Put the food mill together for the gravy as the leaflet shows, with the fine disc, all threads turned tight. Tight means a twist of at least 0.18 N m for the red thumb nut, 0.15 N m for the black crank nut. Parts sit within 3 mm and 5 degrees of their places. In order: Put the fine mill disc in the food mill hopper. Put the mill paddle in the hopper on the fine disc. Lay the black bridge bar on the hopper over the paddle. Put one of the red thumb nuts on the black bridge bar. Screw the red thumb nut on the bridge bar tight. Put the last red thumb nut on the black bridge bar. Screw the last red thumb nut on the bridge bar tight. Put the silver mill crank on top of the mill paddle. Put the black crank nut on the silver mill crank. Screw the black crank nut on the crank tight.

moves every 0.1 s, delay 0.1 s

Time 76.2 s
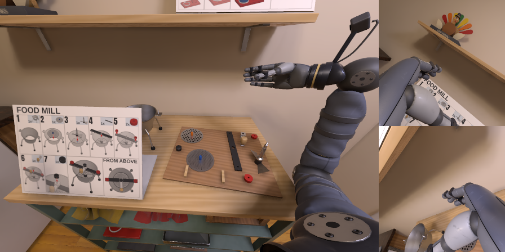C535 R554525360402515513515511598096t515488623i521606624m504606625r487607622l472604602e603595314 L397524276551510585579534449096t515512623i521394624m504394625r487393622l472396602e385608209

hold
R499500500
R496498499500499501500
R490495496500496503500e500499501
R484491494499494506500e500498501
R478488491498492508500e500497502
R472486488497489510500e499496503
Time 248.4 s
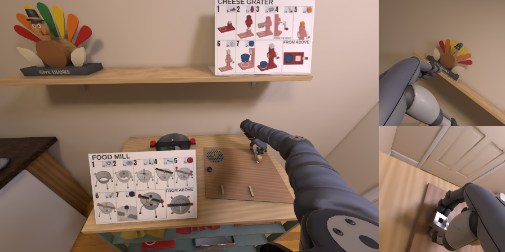C535 R613654398501600500597499475026t515525624i524566625m507566625r490540566l479540559e593578329 L397523276551510585579534449096t515512623i521394624m504394625r487393622l472396602e384606209

Rt500503500i500495500m500495500
Rt500503500i500495500m500495500
Rt500499500i500495500m500501500
Rt500505499i500498499m499498499
Rt501512497i499497498m499496497r500500497l500500498
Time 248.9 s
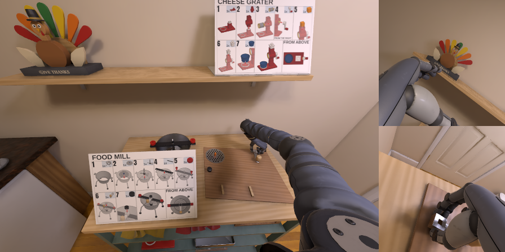C535 R613654398501600500597499475022t515524624i524561626m507563626r490540566l479540559e593578329 L397523276551510585579534449096t515512623i521394624m504394625r487393622l472396602e384606209

Rt501518495i499495497m499492497
Rt501516496i499493498m500493497r500500497l501500497
R500497500r500500497
R500494500m500493497r500500497l501501498e503493499
R500490500r500500497l500500498
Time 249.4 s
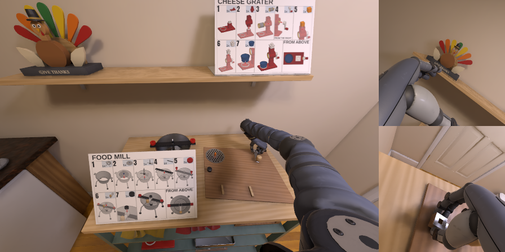C535 R613653398501600500597499475019t515527624i524561625m506562625r490540562l479540556e593578329 L397523276551510585579534449096t515512623i521394624m504394625r487393622l472396602e384606209

R500488500r500500497l500500498
R500486500
R500484499r500501497l500501498
R500488500
R500495500
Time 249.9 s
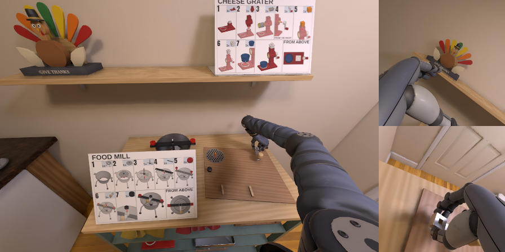C535 R613646398501600500597499475019t515527624i524561625m506562625r490540558l479540553e596574328 L397523276551510585579534449096t515512623i521394624m504394625r487393622l472396602e384606209

Rr500501499l500501498
hold
hold
R499493500500498500500r499501499
R497484501500496500500
R489472507500493500500
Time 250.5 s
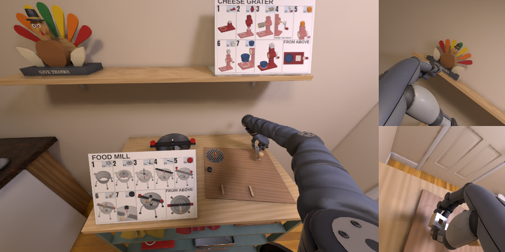C535 R613645398501600500597499476019t515527624i524561625m506562625r490542557l478542551e597573328 L397523276551510585579534449096t515512623i521394624m504394625r487393622l472396602e384606208

R477461514500489501500
R466457521500488500500
R460459525500488500500
R455463526499488500500e472484517
R453465526499488500500
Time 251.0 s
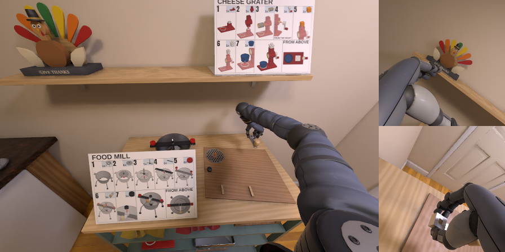C535 R599626407500600500600500494019t515527624i524561625m506562625r490542556l478542551e594566331 L397523276551510585579534449096t515512623i521394624m504394625r487393622l472396602e384606209

R451468524500487500500
R448471520500487500500
R445475516500487500500
R442479513500486500500
R440484508500485500500
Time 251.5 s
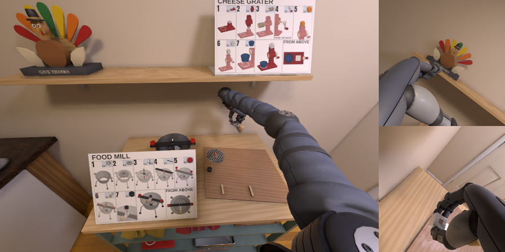C535 R572609419500600499598500518019t515527624i524561625m506562625r490542556l478542551e576559339 L397523276551510585579534449096t515512623i521394624m504394625r487393622l472396602e384606209

R438489503500485500500e473493505
R437493498500486500500e473495503
R438497493500486500500e475497503
R439500488499485499500e478500502
R439500484499485500500e479498501
